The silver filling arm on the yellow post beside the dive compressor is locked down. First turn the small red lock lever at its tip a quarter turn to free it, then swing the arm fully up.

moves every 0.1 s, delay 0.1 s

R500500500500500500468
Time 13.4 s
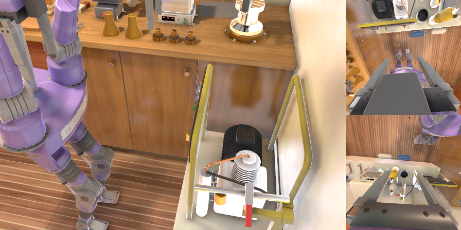C544 R434585375500600500520500598080e379576434 L487599448500600500479500402080e419585501

R507502498501503499500
R518506495501507498500
R531512492502511497500
R542518489503515495500
R548522487504518494500
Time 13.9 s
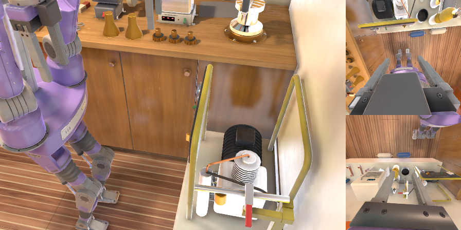C544 R444589372504600502532497595048e381577431 L487599448500600500479500402080e419585501

R549524487504518494500
R549527487504518494500
R548529487504518494500
R547530486504518494500
R547530486504518493500
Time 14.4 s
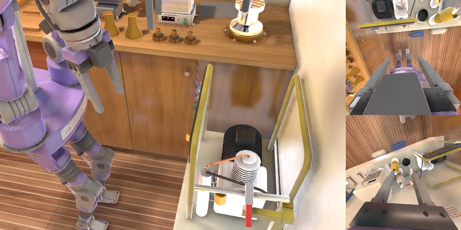C544 R472605364517598506563485576048e391580422 L487599448500600500479500402080e419585501

R546532487503518493500
R545533487503518494500
R544534488504517494500
R544535487504517494500
R542537487503517494500
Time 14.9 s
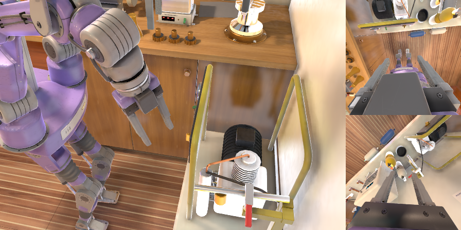C544 R496623357529595505582472550048e399584416 L487599448500600500479500402080e419585501

R541537487503518494500
R541538488504518494500
R540539488504518494500
R539539488503518494500
R538539488503518494500
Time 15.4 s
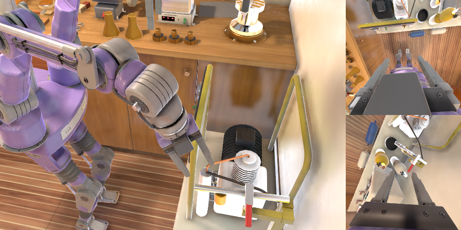C544 R518644350540592500590461519048e409589411 L487599448500600500479500402080e419585501

R537540489504518494500
R535540490504518494500
R533539490503517495500
R531539490503516495500
R529538492502512496500
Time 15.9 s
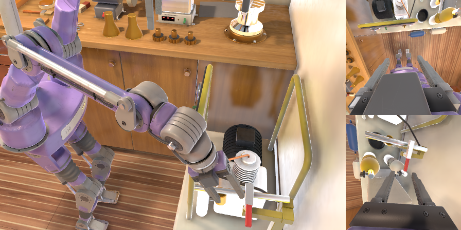C544 R535663345547588492587452490048e418597407 L487599448500600500479500402080e419585501

R526537493
R521532495
R516526496500500500500
R512519498
R508513499
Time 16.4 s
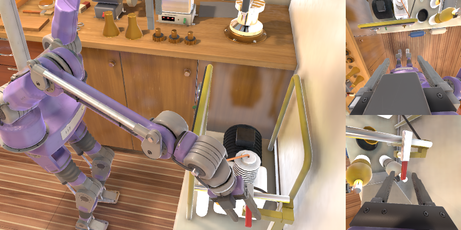C544 R547681341549587490585450482048e429610402 L487599448500600500479500402080e419585501

R504507499
hold
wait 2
R500500500
R500500500500500500464
hold
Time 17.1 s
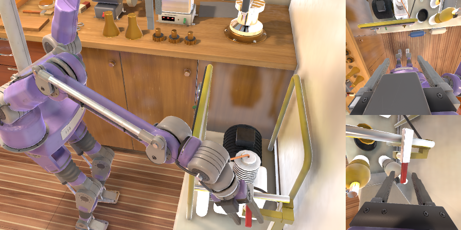C544 R548683341549587490585450482048e430612401 L487599448500600500479500402080e419585501

hold
hold
hold
hold
R499500500501501500500
R496500501504507499490
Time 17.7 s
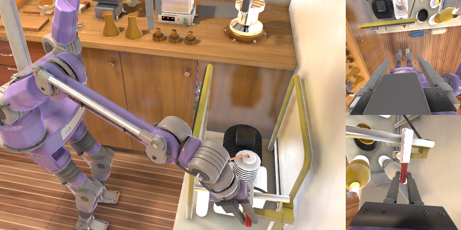C544 R548683341549587490585450482019e430612401 L487599448500600500479500402080e419585501

R491499503509515498500
R487499506514524497500
R485499509518531497500
R486499512520533497500
R488499513520533496500
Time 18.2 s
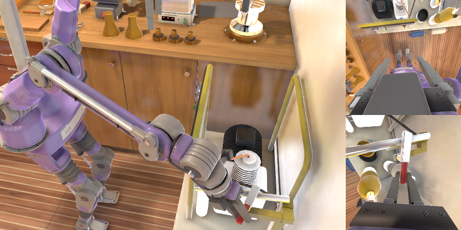C544 R543683344549587489567455441019e426605404 L487599448500600500479500402080e419585501

R491499514519533496500
R493499515519533496500
R495499515520533496500
R497499514520533496500
R499499513517529496500
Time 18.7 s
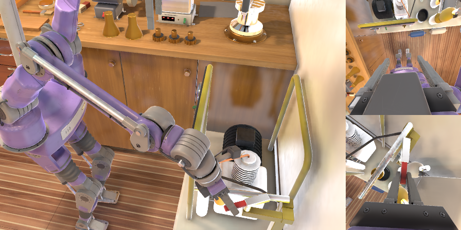C544 R539683350549587489520477405018e423600408 L487599448500600500479500402080e419585501

R500499510514524497500
R500499507510517498504
R500499505507511499519
R500499503503506499500
hold
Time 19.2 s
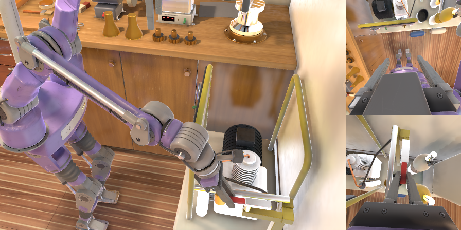C544 R539682356549587490479500402033e421598410 L487599448500600500479500402080e419585501

R500500500500500500500
hold
hold
R499499500500500499500
R492495502499499495500
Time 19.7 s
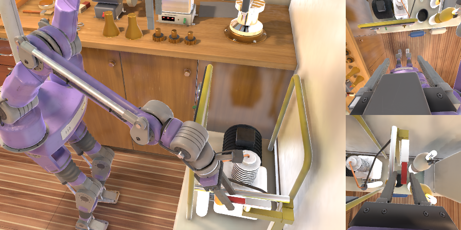C544 R539682356549587490478501402035e421598410 L487599448500600500479500402080e419585501

R483491505497499491509
R477490509497499487500
R476491512497500484500
R479495513497500483500
R482499514497500483500
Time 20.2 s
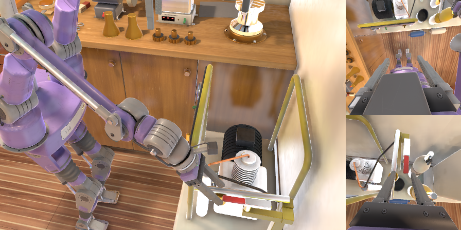C544 R530679359564576487479500402044e410589415 L487599448500600500479500402080e419585501

R486504514497500484500
R490508514497500484500
R495512513496500484500
R498516511496500484500
R502518507497500485500
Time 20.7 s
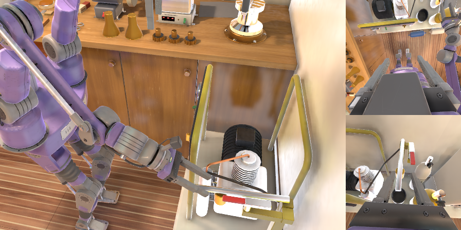C544 R524682367585549482479500402044e408588416 L487599448500600500479500402080e419585501

R504517503498500488500
R504516501499500493500
R503513501500499497500
R502507500
R501503500500500500500
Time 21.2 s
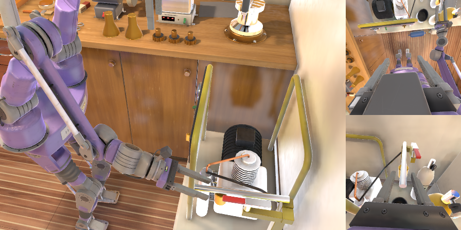C544 R525690369592534481480500402044e417595411 L487599448500600500479500402080e419585501

hold
R500500500
R500499499500500500465
hold
R500500500
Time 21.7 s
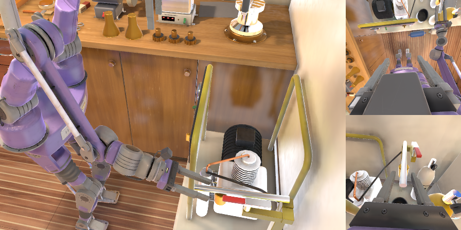C544 R525690369592534481479500402044e418595411 L487599448500600500479500402080e419585501

hold
hold
hold
R500498500
R500488500500500502500
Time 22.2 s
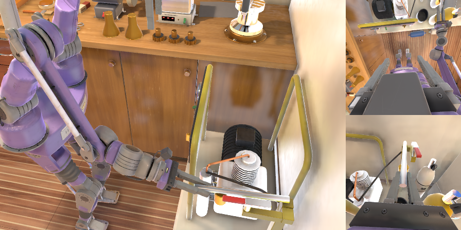C544 R525690369592534481479500402018e418595411 L487599448500600500479500402080e419585501

R500475499501500503500
R503460499501500504500
R506451498501500505500
R512447497501500505500
R516448496501500505500
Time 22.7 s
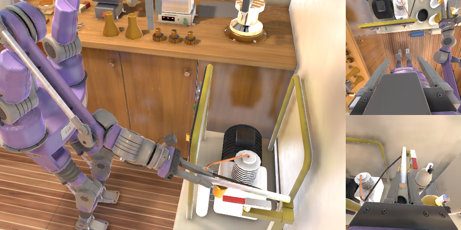C544 R527673368588544482479500402018e402584420 L487599448500600500479500402080e419585501

R522450495501500504500
R526452494501501504500
R531455493500500505500
R535458492500499505500
R540463491501500505500
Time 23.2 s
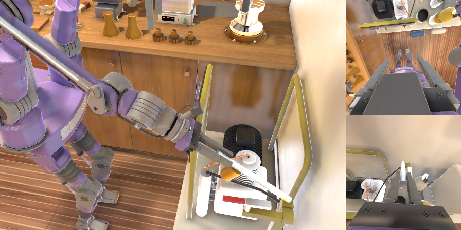C544 R539648366581556483479500402018e402583422 L487599449500600500479500402080e419585501

R542467491501500505500
R540475491501500504500
R536481492501500503500
R530488493501500502500
R524492495500500501500
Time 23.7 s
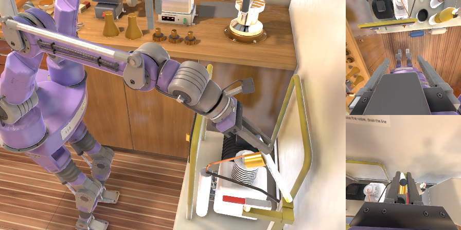C544 R557634362575564484479500402018e415592416 L487599449500600500479500402080e419585501

R517496496500499501500
R512499497
R507501498
hold
hold
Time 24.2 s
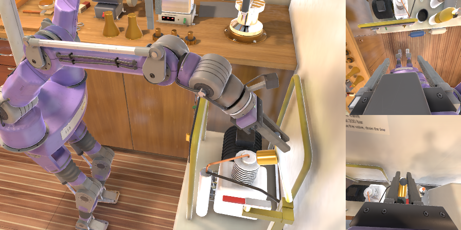C544 R564631360574566485480500402018e424600412 L487599449500600500479500402080e419585501

R505502498
R507501498
R507501498
hold
hold
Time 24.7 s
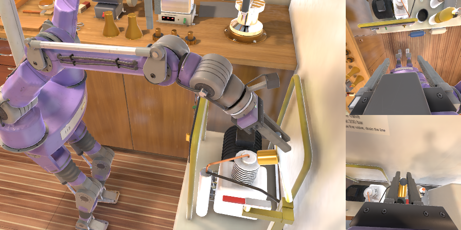C544 R564630360574566485480500402018e425601412 L487599449500600500479500402080e419585501

hold
R506501498500500500532
hold
hold
hold
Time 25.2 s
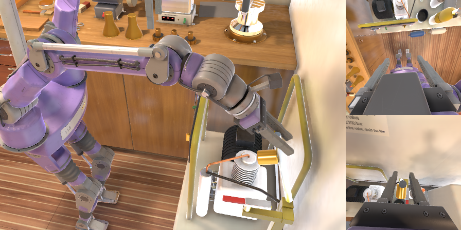C544 R566631360574566485480500402048e426602411 L488599448500600500479500402080e419585501

hold
hold
R498499501
R488495503
R475489505
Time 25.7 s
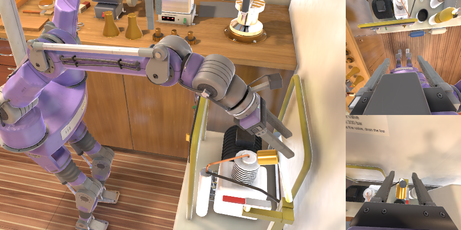C544 R564630360574566485480500402050e424599412 L488599448500600500479500402080e419585501

R463483507
R457480509
R454482509
R455485508
R461489507
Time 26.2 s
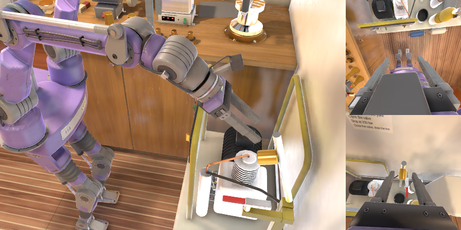C544 R544622364574565484480500402050e407586419 L487599448500600500479500402080e419585501

R470493506
R483497504
hold
hold
hold
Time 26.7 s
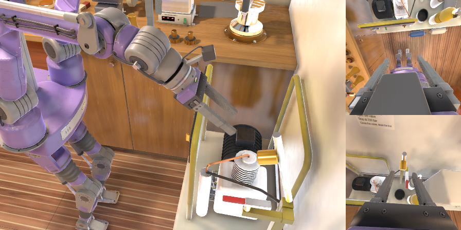C544 R533619367574566484480500402050e395580425 L487599448500600500479500402080e419585501

hold
hold
hold
hold
hold
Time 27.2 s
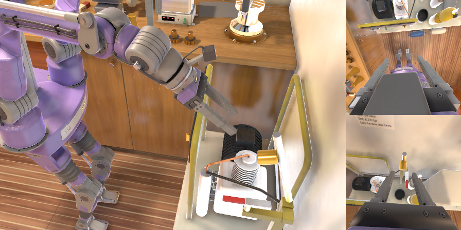C544 R533619367574566485480500402050e395581425 L487599448500600500479500402080e419585501

hold
hold
hold
hold
hold
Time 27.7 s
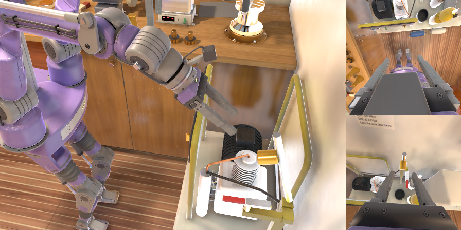C544 R533619367574566485480500402050e395581425 L487599448500600500479500402080e419585501

done
